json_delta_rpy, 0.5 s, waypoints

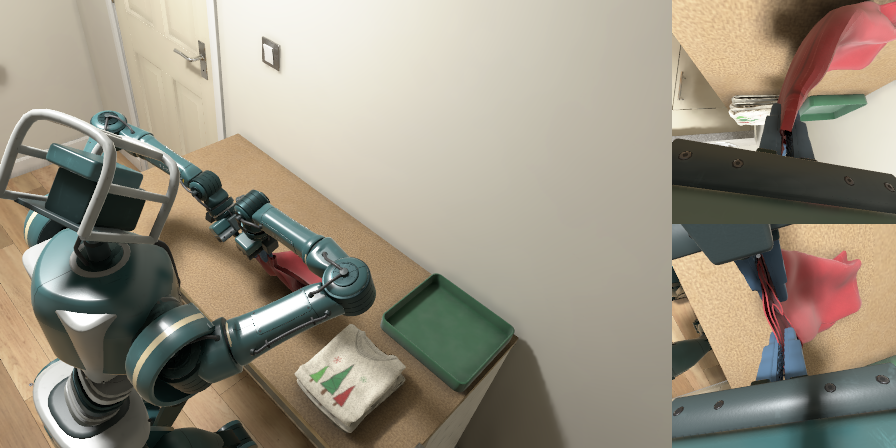R 387 -28 190, 26 11 -96, 97 -1 26, 4. L 394 23 157, 19 -69 -70, 97 0 26, 7. Base. Camera -155 -702 1097, 56 48 -67, 70 -71 9

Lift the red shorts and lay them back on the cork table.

{"right": {"position": {"x": 0.2, "y": 0.1, "z": 0.1}, "rotation": {"roll": 0.0, "pitch": -0.1, "yaw": 0.0}, "grip": 0.00}, "left": {"position": {"x": 0.1, "y": 0.2, "z": 0.1}}, "base": {"forward": -60.2, "left": 0.1, "turn_left": -0.2}}
